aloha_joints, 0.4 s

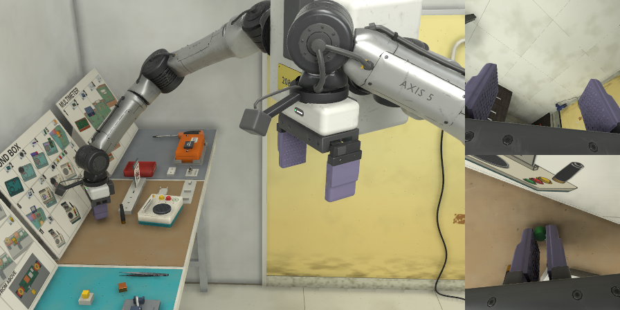R joints 49 55 -88 69 77 -52 19, 472 -469 21, 0 0 -100, -1 -100 0, 12. L joints 75 81 -48 119 102 -115 39, 367 441 531, 0 0 -100, 0 -100 0, 94. Torso joints 501. Base. Camera 737 947 847, -40 -81 -42, -89 46 -2
[1.316, 1.419, -0.832, 2.069, 1.783, -2.014, 0.683, 1.00, 0.852, 0.952, -1.540, 1.207, 1.352, -0.907, 0.330, 0.13, 0.501, 0.000, 0.000, 0.000]

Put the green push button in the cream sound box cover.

[1.315, 1.420, -0.832, 2.069, 1.783, -2.014, 0.683, 1.00, 0.861, 1.046, -1.539, 1.384, 1.299, -0.938, 0.445, 0.00, 0.501, 0.000, 0.000, 0.000]
